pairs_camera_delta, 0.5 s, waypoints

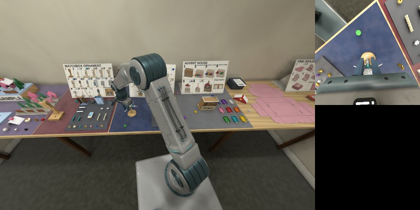R -233 31 789, -1 66 75, -88 -35 31, 21. Base. Camera 713, 0 -66 -75

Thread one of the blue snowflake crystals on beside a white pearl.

position x=+0 y=-7 z=-9 rotation rx=+0.1 ry=+0.0 rz=+0.0 grip=-1 | base forward=+0 left=+0 turn_left=+0.0
